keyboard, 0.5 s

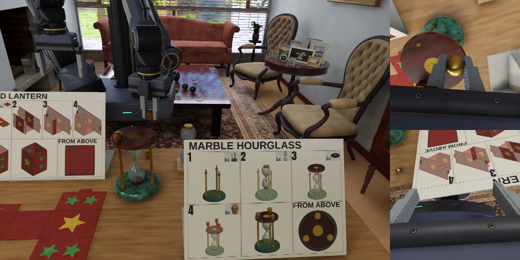R -412 267 878, 0 100 0, -100 0 2, 110. L -123 360 781, 0 100 0, 97 0 -26, 24. Base. Camera 615, 2 46 89, 100 -3 0

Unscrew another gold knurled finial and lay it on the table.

L> a2 r1 w41 e20 x24
